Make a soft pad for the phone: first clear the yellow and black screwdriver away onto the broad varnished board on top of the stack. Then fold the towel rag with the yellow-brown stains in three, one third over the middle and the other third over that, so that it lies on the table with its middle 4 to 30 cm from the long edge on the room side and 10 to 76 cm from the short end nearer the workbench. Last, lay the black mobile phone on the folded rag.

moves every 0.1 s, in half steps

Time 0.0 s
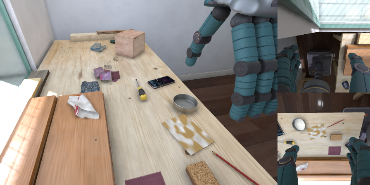C535 R550546335500600500524500403202t500381732i537616735m500616735r463616735e615379292 L434560174501600500476500597202t500620732i537383734m500383734r463383734e512397148

R502496500 L502496500
R498502509500506500500t500506500i500494500m500494500r500494500
R490512525500518500500t500511500i500489500m500489500r500489500
R481520540500528500500t500511500i500489500m500489500r500489500e428496532
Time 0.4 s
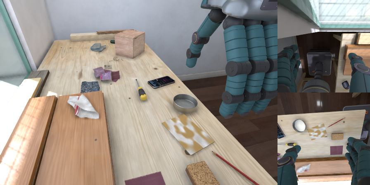C535 R549548338501600500519500402194t500387733i537610735m500610735r463610735e612379294 L434560173501600500476500597202t500620732i537383734m500383734r463383734e512397148

R475522549500532500500t500509499i500489499m500489499r500489499e420498536 L501498498
R476520551502532501500t500507499i500489499m500489499r500489499e435506539
R476520553502532501500t500506500i500489500m500489500r500489500e469524549 L503496497
R476522553502536501500t500507500i500488500m500488500r500488500e496540559
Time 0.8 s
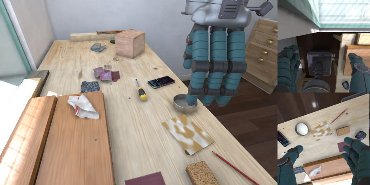C535 R543554350500600498492498400167t500398732i537593734m500593734r463593734e601382303 L434560174500600500476500597202t500620732i537383734m500383734r463383734e512397148

R475526558502538501500t500508500i500487500m500487500r500487500e510554567
R471530565504542501500t500508500i500488500m500488500r500488500e516564572
R465536575504548501500t500509499i500488500m500488500r500488500e509576580
R459544584504554501500t500509499i500487500m500487500r500487500e487576580
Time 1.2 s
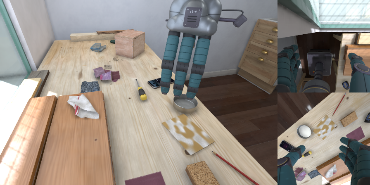C535 R536561364500600498461498408140t500409732i537577734m500577734r463577734e604395318 L434560173500600500476500597202t500620732i537383734m500383734r463383734e512397148

R456546589504556501500t500510499i500488500m500488500r500488500
R456548589504554501500t500511500i500488500m500488500r500488500
R457548587504550501500t500512500i500488500m500488500r500488500
R459550586506546501500t500512500i500488500m500488500r500488500
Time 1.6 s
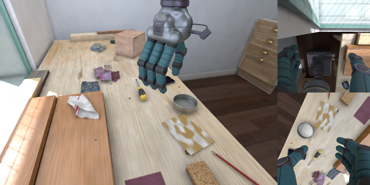C535 R527572382500600497429498429113t500421732i537562734m500562734r463562734e597411333 L434560174500600500476500597202t500620732i537383734m500383734r463383734e512397148

R459550586506546501500t500512500i500488500m500488500r500488500
R457552587506546501500t500511500i500488500m500488500r500488500
R460552588506544501500t500512500i500495500m500495500r500495500
R459552586506542501500t500512500i500495500m500495500r500495500
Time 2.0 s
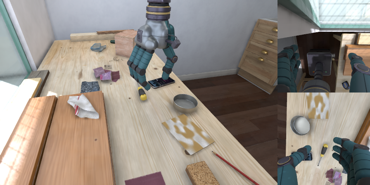C535 R519582397500600497412499452089t500433732i537551734m500551734r463551734e588427344 L434560174500600500476500597202t500620732i537383734m500383734r463383734e512397148

R462548579506542501500t500512500e460586539
R467542568506536501500t500512500i500498500m500498500r500498500e468580530
R477530551508526500500t500504500i500497500m500497500r500497500e474558521
R488518534508516500500i500499500m500499500r500499500e480534511
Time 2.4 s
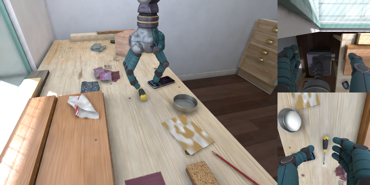C535 R512592411501600497403500476074t500445732i537548735m500548734r463548734e581444350 L434560174500600500476500597202t500620732i537383734m500383734r463383734e512397148

R496504516507508502500t500504500e489512505
Rt500509498i500497499m500497499r500497499e498502500
Rt500501500i500501500m500501500r500501500
Rt500501500
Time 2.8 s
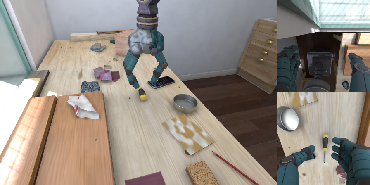C535 R511593414500600500402500479069t500449731i537547734m500547734r463547734e580444351 L434560173501600500476500597202t500620732i537383734m500383734r463383734e512397147

Rt500499501
hold
hold
R503492497
hold
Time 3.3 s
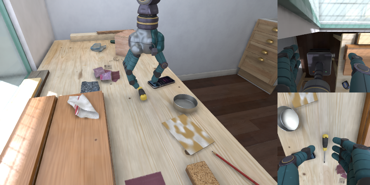C535 R511593414500600500402500479071t500449732i537548734m500548734r463548734e581444351 L434560174501600500476500597202t500620732i537383734m500383734r463383734e512397148

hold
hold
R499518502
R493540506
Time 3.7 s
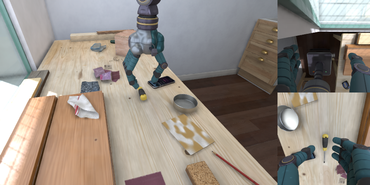C535 R511593414500600500402500479071t500449732i537548734m500548734r463548734e581444351 L434560173501600500476500597202t500620732i537383734m500383734r463383734e512397148

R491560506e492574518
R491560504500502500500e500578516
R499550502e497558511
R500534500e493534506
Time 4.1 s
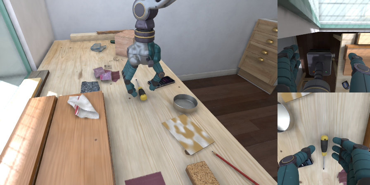C535 R509607415500600499402500480071t500449732i537548734m500548734r463548734e579457354 L434560174501600500476500597202t500620732i537383734m500383734r463383734e512397147

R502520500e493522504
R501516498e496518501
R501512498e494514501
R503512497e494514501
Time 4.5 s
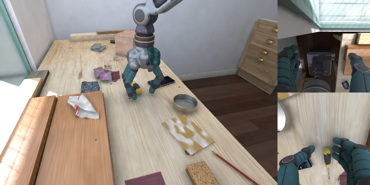C535 R509610415500600499402500480071t500449732i537548734m500548734r463548734e579460354 L434560173501600500476500597202t500620732i537383734m500383734r463383734e512397147

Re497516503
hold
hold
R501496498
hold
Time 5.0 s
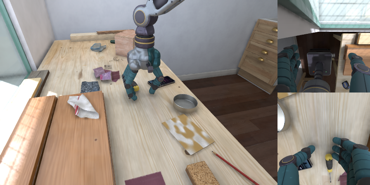C535 R509611415500600500402500480071t500449732i537548734m500548734r463548734e579461354 L434560173501600500476500597202t500620732i537383734m500383734r463383734e512397147

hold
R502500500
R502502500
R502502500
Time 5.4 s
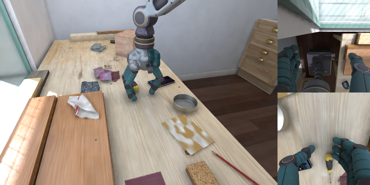C535 R509612415500600500402500480071t500449732i537548734m500548734r463548734e579462355 L434560174501600500476500597202t500620732i537383734m500383734r463383734e512397147

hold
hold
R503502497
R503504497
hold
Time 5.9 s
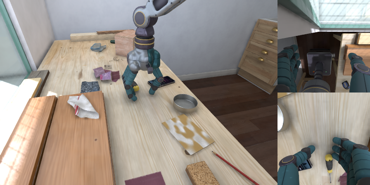C535 R509612415500600500402500480071t500449732i537548734m500548734r463548734e579462355 L434560173501600500476500597202t500620732i537383734m500383734r463383734e512397148

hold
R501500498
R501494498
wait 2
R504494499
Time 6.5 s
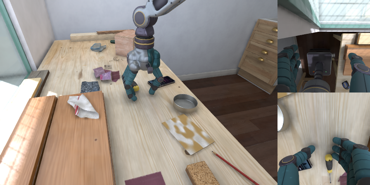C535 R509612415500600500402500480071t500449732i537548734m500548734r463548734e579462355 L434560174501600500476500597202t500620732i537383734m500383734r463383734e512397148

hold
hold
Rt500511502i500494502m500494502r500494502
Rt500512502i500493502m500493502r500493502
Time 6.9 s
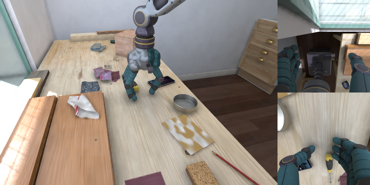C535 R509612415500600500402500480068t500451732i537547735m500547735r463547735e579462354 L434560173501600500476500597202t500620732i537383734m500383734r463383734e512397147

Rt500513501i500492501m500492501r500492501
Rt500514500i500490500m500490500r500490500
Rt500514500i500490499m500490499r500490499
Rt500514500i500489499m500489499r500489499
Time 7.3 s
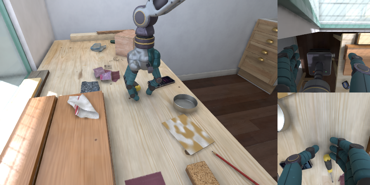C535 R509612415500600500402500480039t500468733i537535736m500535736r463535736e579461354 L434560173501600500476500597202t500620732i537383734m500383734r463383734e512397147

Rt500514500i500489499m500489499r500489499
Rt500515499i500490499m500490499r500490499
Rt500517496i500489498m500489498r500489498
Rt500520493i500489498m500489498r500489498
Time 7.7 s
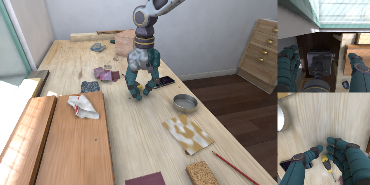C535 R509612415500600500402500480009t500485732i537522734m500522734r463522734e579462354 L434560174501600500476500597202t500620732i537383734m500383734r463383734e512397147

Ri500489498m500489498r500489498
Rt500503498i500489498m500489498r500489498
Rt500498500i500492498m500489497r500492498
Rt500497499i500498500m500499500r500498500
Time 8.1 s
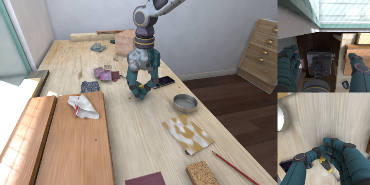C535 R509612415500600500402500480000t500491730i537509732m500515734r463509732e579462354 L434560173501600500476500597202t500620732i537383734m500383734r463383734e512397147

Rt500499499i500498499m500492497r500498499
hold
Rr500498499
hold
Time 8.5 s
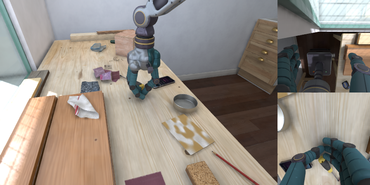C535 R509612415500600500402500480000t500488730i537508731m500513733r463508731e579462354 L434560174501600500476500597202t500620732i537383734m500383734r463383734e512397147

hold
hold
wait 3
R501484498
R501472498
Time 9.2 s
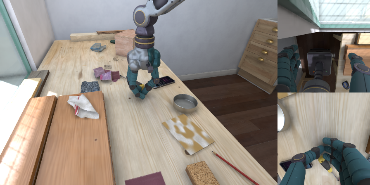C535 R509611415500600500402500480000t500488730i537507731m500513733r463507731e579461354 L434560174501600500476500597202t500620732i537383734m500383734r463383734e512397147

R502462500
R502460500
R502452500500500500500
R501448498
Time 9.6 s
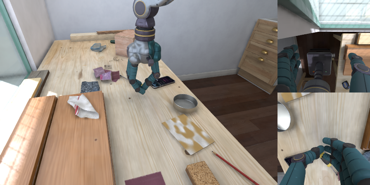C535 R509603415500600501402500480000t500488730i537507731m500513733r463507731e580456353 L434560174501600500476500597202t500620732i537383734m500383734r463383734e512397147

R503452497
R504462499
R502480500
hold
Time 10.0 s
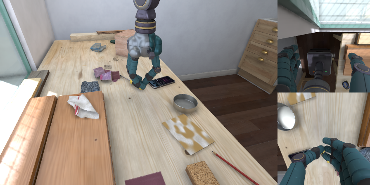C535 R509597415500600501402500480000t500488730i537507731m500513733r463507731e582451352 L434560173501600500476500597202t500620732i537383734m500383734r463383734e512397147

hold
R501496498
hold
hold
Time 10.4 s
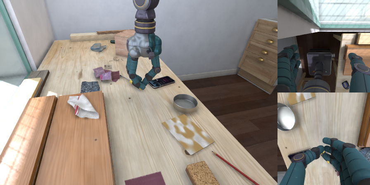C535 R509597415500600500402500480000t500488730i537507731m500513733r463507731e581451353 L434560174501600500476500597202t500620732i537383734m500383734r463383734e512397148

R498496515500490500500t500492502i500510503m500505501r500510503
R490498533500478500500t500486502i500515503m500510501r500516503
R483500556500464500500t500482502i500519503m500512501r500519503
R479502567502456500500t500481501i500519501m500517501r500519501
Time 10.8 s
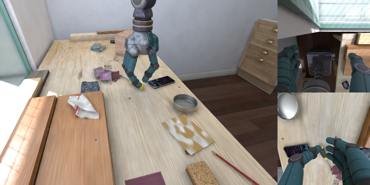C535 R506597423500600499407500462021t500474732i537524734m500523734r463524734e579457354 L434560174501600500476500597202t500620732i537383734m500383734r463383734e512397147

R478500571502454500500t500481500i500518500m500519500r500518500
R479500565504458501500t500481500i500518500m500520500r500518500
R484500551504468501500t500484500i500515500m500516500r500515500
R490498535506478501500
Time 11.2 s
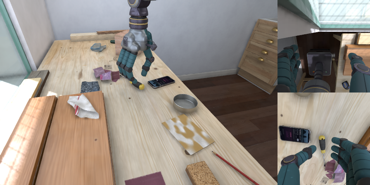C535 R502598435500600498421498439065t500452732i537545734m500546735r463545734e570471355 L434560174500600500476500597202t500620732i537383734m500383734r463383734e512397147

R496496517506488499500
R501496506
hold
hold
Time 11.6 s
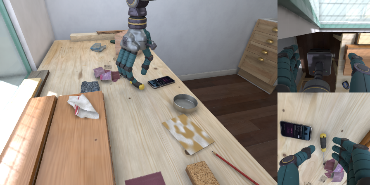C535 R502598437500600500423500436070t500449732i537548734m500548735r463548734e568472355 L434560173501600500476500597202t500620732i537383734m500383734r463383734e512397147

hold
R503518503500498502500
R506538507500494502500
R505554505
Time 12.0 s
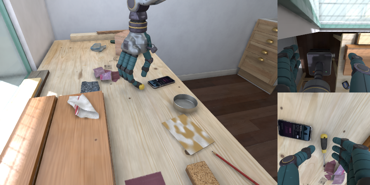C535 R502603438500600499425500434070t500449732i537548734m500548735r463548734e567475355 L434560173501600500476500597202t500620732i537383734m500383734r463383734e512397147

R502548501502498501500
R501534498
R504520499
R502512500
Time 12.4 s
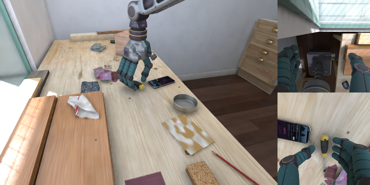C535 R502611438500600500425500434070t500449732i537548734m500548735r463548734e566481355 L434560174501600500476500597202t500620732i537383734m500383734r463383734e512397147

R501510498
R501506498
hold
hold
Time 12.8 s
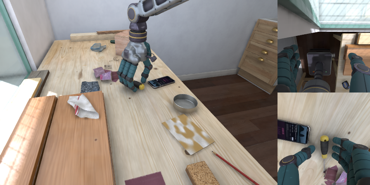C535 R502612438500600501425500434070t500449732i537548734m500548735r463548734e565482355 L434560173501600500476500597202t500620732i537383734m500383734r463383734e512397147

Rt500515500i500491501m500491500r500491501
Rt500509503i500494502m500494502r500494502
Rt500506503i500496502m500494502r500493501
Rt500497503i500502502m500492501r500491500
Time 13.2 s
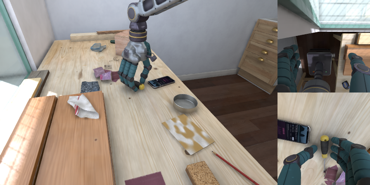C535 R502612438500600501425500434054t500458734i537543736m500541736r463540736e565482355 L434560173501600500476500597202t500620732i537383734m500383734r463383734e512397147

Rt500500502i500498501m500490500r500490500
Rm500489499r500490500
Rt500501500i500497500m500489498r500490499
Ri500498500m500489498r500489498
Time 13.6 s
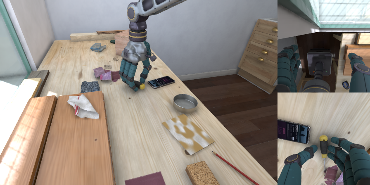C535 R502612438500600501425501434041t500459735i537541737m500528735r463528735e565482355 L434560173501600500476500597202t500620732i537383734m500383734r463383734e512397148

Ri500499500m500489498r500489498
Rm500490498r500489498
Rm500490498r500490498
hold
